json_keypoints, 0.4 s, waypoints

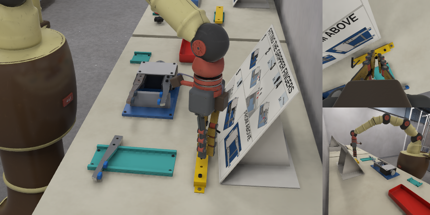R 765 -261 73, 0 0 -100, -16 -99 0, 8. Base. Camera 984 -1097 691, -32 80 -50, 93 36 -1
{"arm": {"points": [765.9, -260.6, 193.2, 767.7, -247.1, 73.1, 763.2, -274.7, 73.2]}, "base": [0.0, 0.0, 0.000]}

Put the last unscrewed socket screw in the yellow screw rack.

{"arm": {"points": [766.5, -260.5, 180.5, 768.6, -247.1, 60.5, 764.2, -273.8, 60.5]}, "base": [0.4, -0.6, 0.000]}
